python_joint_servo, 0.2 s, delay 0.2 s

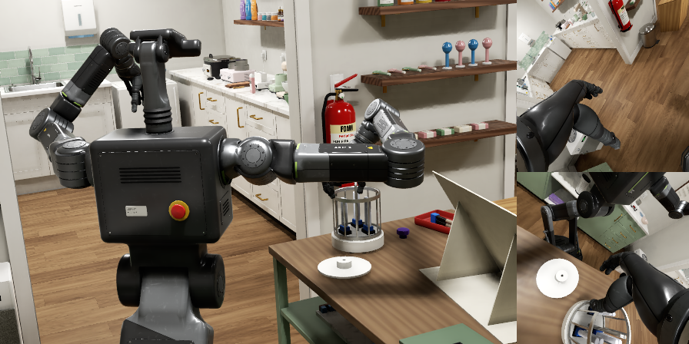R joints -28 87 38 105 128 -99 -95, 282 -402 1087, 10 5 -99, -39 92 0, 63, tips 15 8 125, 23 86 126, 7 86 126, -10 41 66, -21 39 60. L joints 96 39 -45 99 68 -116 46, 468 217 1310, 0 0 -100, -100 0 0, 96, tips 15 12 123, 21 -106 124, 4 -106 125, -13 -107 122, -28 -104 102. Torso joints 361. Base. Camera -1538 -547 1625, 95 20 -25, 19 -98 -7
right.servo_j([-0.480, 1.515, 0.659, 1.839, 2.235, -1.725, -1.657])
right.gripper.move(0.063)
right.move_thumb(0.015, 0.008, 0.125)
right.move_index(0.023, 0.086, 0.126)
right.move_middle(0.007, 0.086, 0.126)
right.move_ring(-0.010, 0.041, 0.066)
right.move_little(-0.021, 0.039, 0.060)
left.servo_j([1.675, 0.679, -0.785, 1.732, 1.183, -2.018, 0.796])
left.gripper.move(0.096)
left.move_thumb(0.015, 0.012, 0.123)
left.move_index(0.021, -0.106, 0.124)
left.move_middle(0.004, -0.106, 0.125)
left.move_ring(-0.013, -0.107, 0.122)
left.move_little(-0.028, -0.104, 0.102)
torso.move(0.361)
base.move(0.000, 0.000, 0.000)

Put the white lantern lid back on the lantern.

right.servo_j([-0.584, 1.211, 0.703, 2.007, 1.995, -1.742, -1.513])
right.gripper.move(0.062)
right.move_thumb(0.015, 0.008, 0.124)
right.move_index(0.024, 0.085, 0.126)
right.move_middle(0.007, 0.085, 0.126)
right.move_ring(-0.010, 0.040, 0.066)
left.servo_j([1.673, 0.680, -0.785, 1.734, 1.181, -2.017, 0.796])
